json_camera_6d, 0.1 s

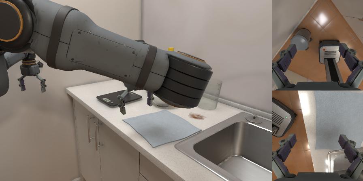R 3 72 756, 2 90 43, 87 -23 45, 106. L -550 5 1056, -2 95 32, 99 6 -13, 106. Camera 412, 1 -95 -32
{"right": {"position": [0.003, 0.072, 0.756], "rotation": [-0.499, -0.362, 0.787, 0.866, -0.226, 0.445], "gripper": 0.106}, "left": {"position": [-0.550, 0.005, 1.056], "rotation": [0.144, -0.312, 0.939, 0.989, 0.061, -0.132], "gripper": 0.106}}

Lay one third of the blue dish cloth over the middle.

{"right": {"position": [0.003, 0.106, 0.766], "rotation": [-0.498, -0.362, 0.788, 0.867, -0.227, 0.444], "gripper": 0.066}, "left": {"position": [-0.550, 0.005, 1.056], "rotation": [0.144, -0.313, 0.939, 0.989, 0.060, -0.132], "gripper": 0.106}}
